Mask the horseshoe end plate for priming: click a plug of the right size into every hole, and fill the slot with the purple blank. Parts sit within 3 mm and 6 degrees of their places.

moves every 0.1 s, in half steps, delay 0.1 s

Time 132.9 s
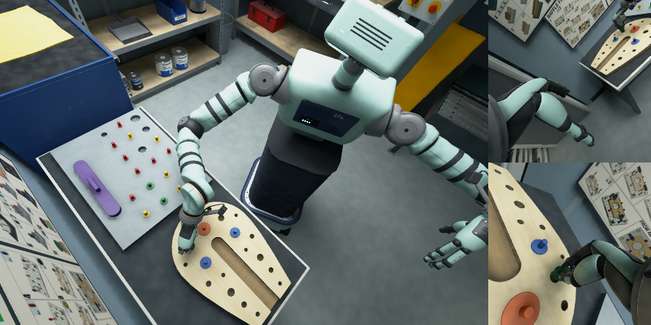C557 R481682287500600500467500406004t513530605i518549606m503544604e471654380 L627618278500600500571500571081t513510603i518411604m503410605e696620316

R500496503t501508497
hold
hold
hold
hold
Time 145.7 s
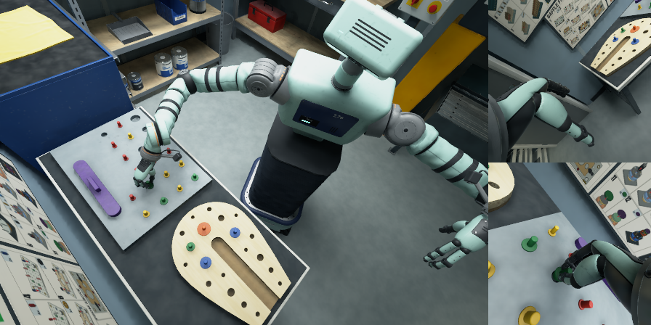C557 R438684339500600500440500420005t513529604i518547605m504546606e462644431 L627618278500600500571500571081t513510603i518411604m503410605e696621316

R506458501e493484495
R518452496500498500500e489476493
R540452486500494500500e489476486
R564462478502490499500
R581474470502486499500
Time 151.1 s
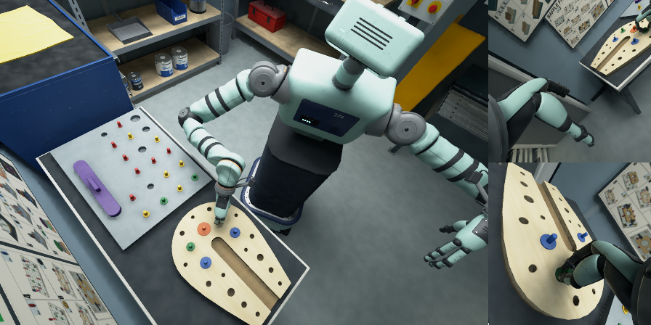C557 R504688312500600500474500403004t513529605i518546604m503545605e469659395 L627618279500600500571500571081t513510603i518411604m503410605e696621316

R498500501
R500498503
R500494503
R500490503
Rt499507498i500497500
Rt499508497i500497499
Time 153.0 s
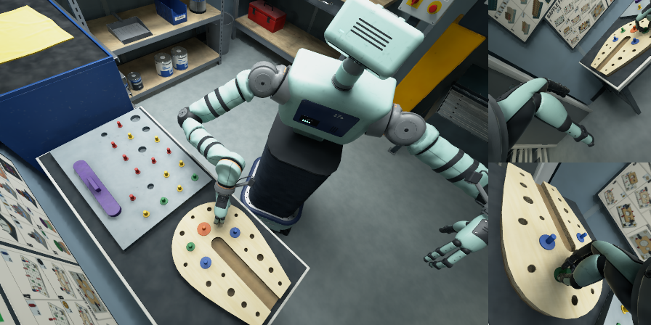C557 R504687312500600501474501403007t514527605i518547605m503546606e468658395 L627618278500600500571500571081t513510603i518411604m503410605e696620316

Rt500496500i500505500m500505500
Rt500491500i500510501m500513500
Rt499494500m500511500
Ri499507501
Ri499503500
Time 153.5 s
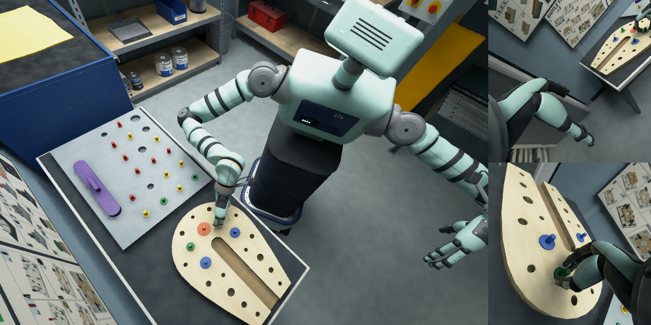C557 R504687312500600501474501403026t513519605i518557606m503559606e468658395 L627618278500600500571500571081t513510603i518411604m503410605e696621316

hold
hold
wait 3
R500488503
R500476503
R500466503
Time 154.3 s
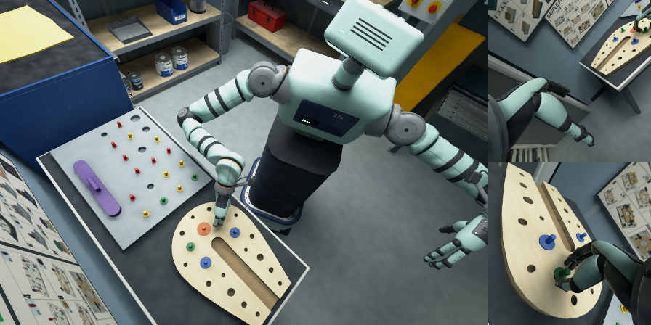C557 R504685312500600501474500403028t513519605i517559606m503560606e468657395 L627618278500600500571500571081t513510603i518411604m503410605e696620316

R496460501
R478454505500504500500
R457454511500508500500
R430466517500512500500
R409482521500514500500e480476552
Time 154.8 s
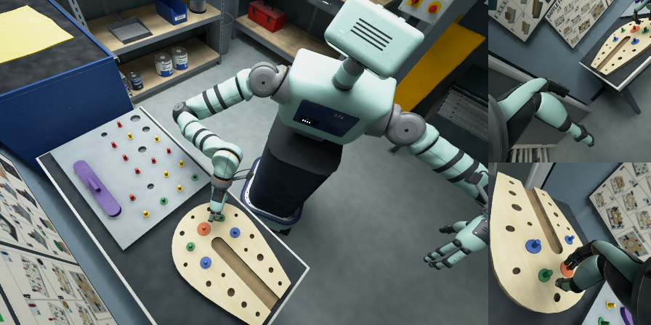C557 R499675313500600501471500404028t513519605i517559606m503560606e464651395 L627618278500600500571500571081t513510603i518411604m503410605e696621316

R400492522500514500500e483482556
R400500525500516500500
R405500531498516501500
R409498533498516501500
R415502531501514502500
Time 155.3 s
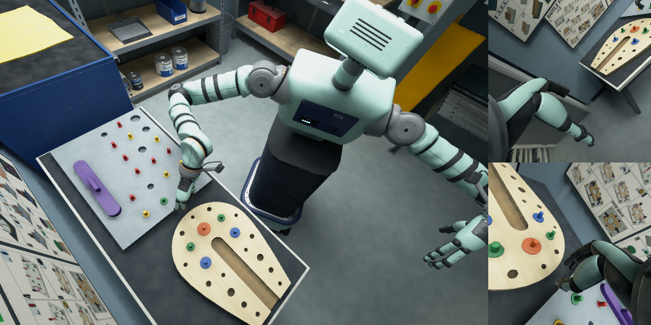C557 R470674321501600500457500410028t513519605i517559606m503560606e459642414 L627618278500600500571500571081t513510603i518411604m503410605e696621316

R423510525501514502500
R440520517498510501500
R457528511498506501500e509522511
R478528507501504502500
R492520503
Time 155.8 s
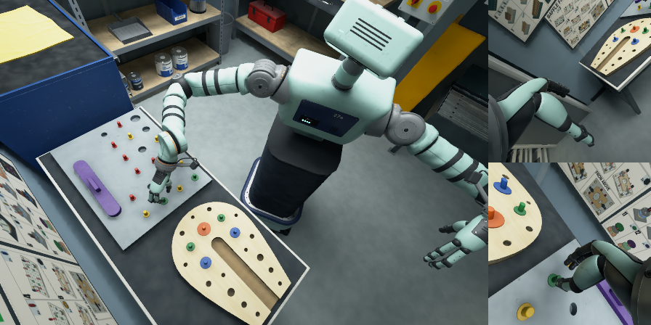C557 R453680325501600500449500414028t513519605i517559606m503560606e460644420 L627618278500600500571500571081t513510603i518411604m503410605e696621316

R501510502
hold
hold
hold
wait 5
R498502501
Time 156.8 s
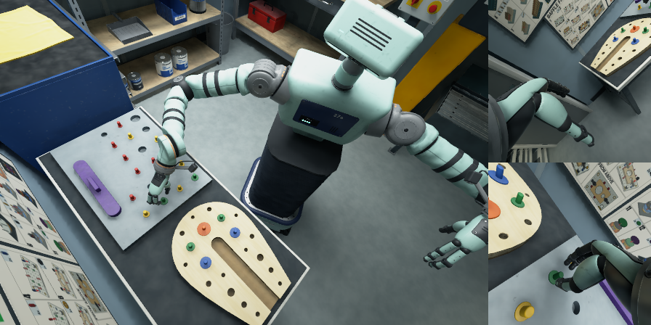C557 R453682326500600501448500414028t513519605i517559606m503560606e460645420 L627618278500600500571500571081t513510603i518411604m503410605e696621316

R497508502
R497514502
R500516503
R501516502
R501514502
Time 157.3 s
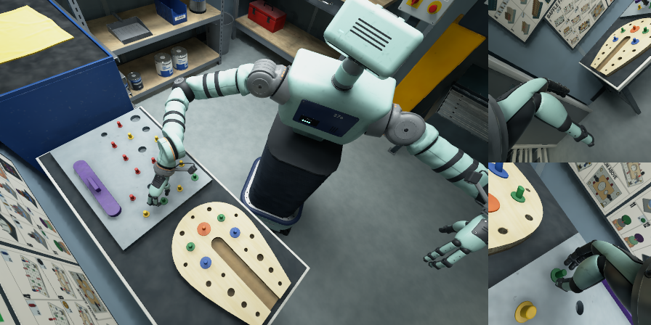C557 R452686326500600501448501414028t513519605i517559606m503560606e461646420 L627618278500600500571500571081t513510603i518411604m503410605e696621316

R501510502
R501506502
hold
hold
Rt500504500i500496500m500496500
Rt500506500i500494500m500494500
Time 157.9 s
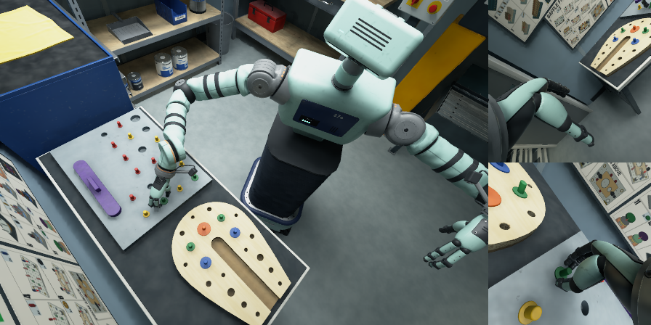C557 R452688326500600501448501414028t513519605i517559606m503560606e462648420 L627618278500600500571500571081t513510603i518411604m503410605e696621316

Rt500506500i500494500m500494500
Rt500505500i500494500m500494500
Rt500505500i500494500m500494500
Rt500505500i500494500m500494500
Rt500505500i500494500m500494500
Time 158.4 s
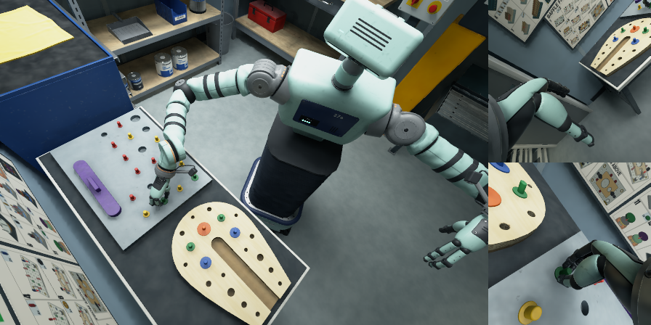C557 R452688326500600501448501414011t513527605i517550606m503551606e462648420 L627618278500600500571500571081t513510603i518411604m503410605e696621316

Ri500493500m500494500
Rt500500499i500499499m500494499
Rt500506498i500495498m500499499
Rt501510497i500494497m500499498
Rt501509498i500495498m500501499
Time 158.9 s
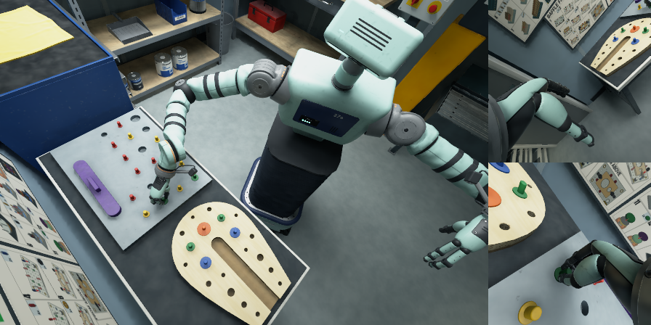C557 R452688326500600501448500414006t513528605i518547606m503545606e462648420 L627618278500600500571500571081t513510603i518411604m503410605e696621316

Rm501499499
hold
R500492503i499494498
R500484503
R500482503
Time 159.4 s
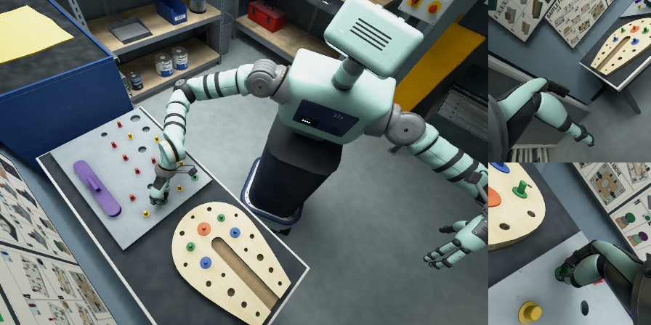C557 R452688326500600501448501414005t512529605i518547606m504547605e461647420 L627618278500600500571500571081t513510603i518411604m503410605e696621316

R500480500
R502474499
R503468500
R506458498
R513448490500498500500
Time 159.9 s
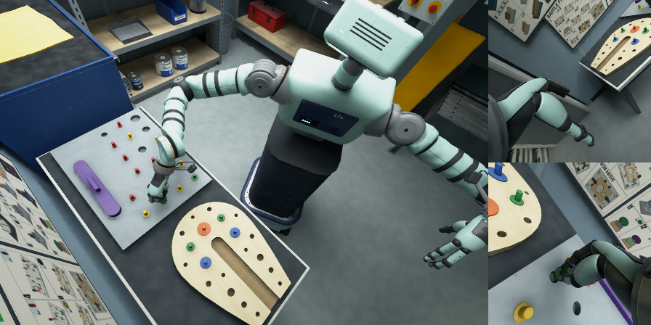C557 R452682325500600501448500414005t512529605i518547606m504547605e460644420 L627618278500600500571500571081t513510603i518411604m503410605e696621316

R528450471500494500500
R543460451500492500500
R555474437499490498500
R564488432499490498500t502508498i499493498m500497499
R567496430500490500500t502509497e522532414
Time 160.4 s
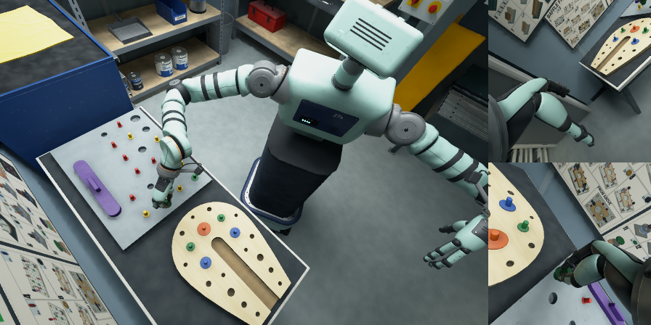C557 R461672315500600501453501412005t512529605i518547606m504547605e459642408 L627618278500600500571500571081t513510603i518411604m503410605e696620316

R568498428500488500500
R566496428497488500500t502510497
R563492428497488500500t502509497i499492497
R566494428498488501500
R570496430498488501500
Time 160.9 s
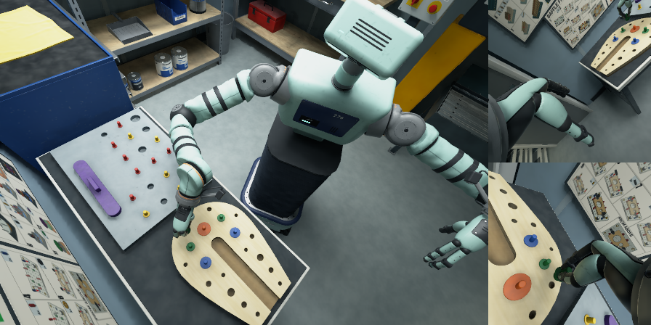C557 R481671292500600501464501407004t513530605i518547606m504546605e468648380 L627618278500600500571500571081t513510603i518411604m503410605e696620316

R567492430499488498500
R567490427499488498500
R570496430497490500500
R569504433497490500500
R565508436497488500500
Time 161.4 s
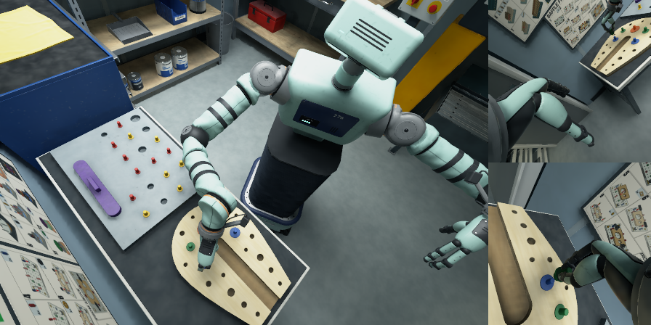C557 R498671274500600501474501404004t513530605i518547606m504546605e479647363 L627618278500600500571500571081t513510603i518411604m503410605e696620316

R557512440497488500500
R548520447497492500500
R535526457497494500500
R522532473499496498500
R509536488499498498500
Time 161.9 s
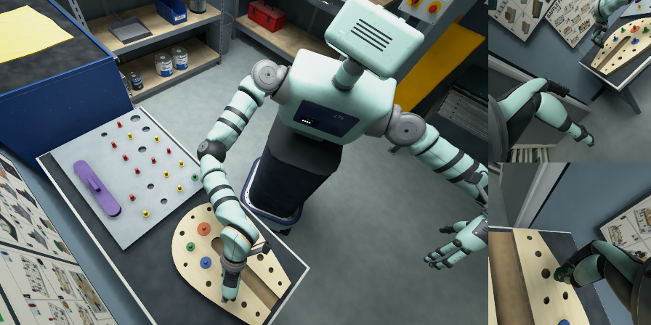C557 R514677256500600501483501401004t514530604i517547606m504546605e495645348 L627618278500600500571500571081t513510603i518411604m503410605e696620316

R502528499
R500516503t500507498i500494498m500499500
hold
R498500504
hold
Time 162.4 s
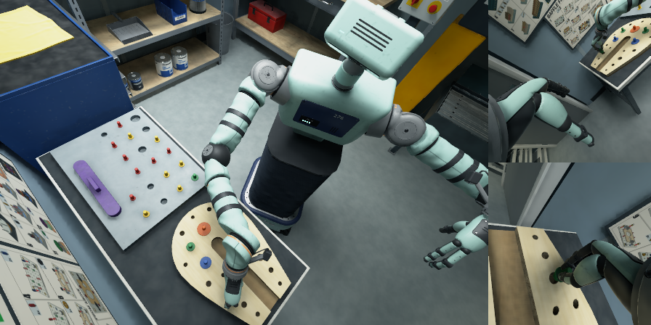C557 R514682255500600500484501401004t513530604i518547606m504546606e496647349 L627618278500600500571500571081t513510603i518411604m503410605e696620316

hold
hold
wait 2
R497496505
hold
hold
